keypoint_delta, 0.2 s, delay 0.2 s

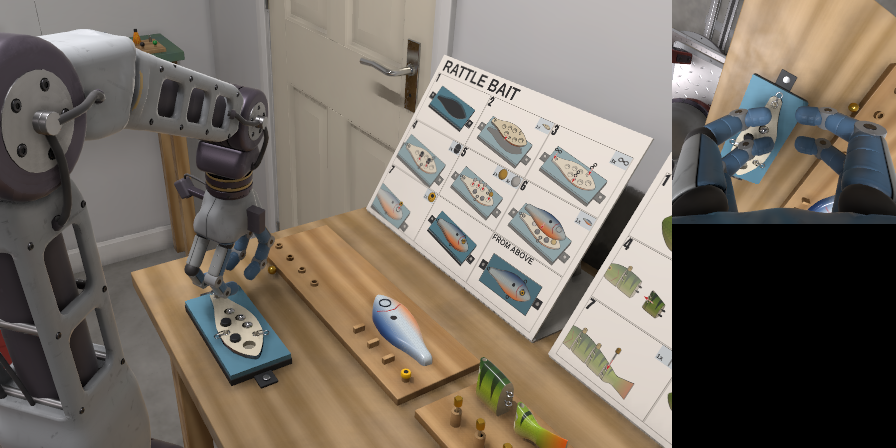R -146 539 769, -7 100 5, 52 0 85, 23, tips 18 -19 130, 18 19 130, -18 19 130, -18 -19 131. Camera 589, 0 50 86, 100 0 0

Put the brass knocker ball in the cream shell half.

R497498531543500477528500494t500500500i500500500m500501500r500500500
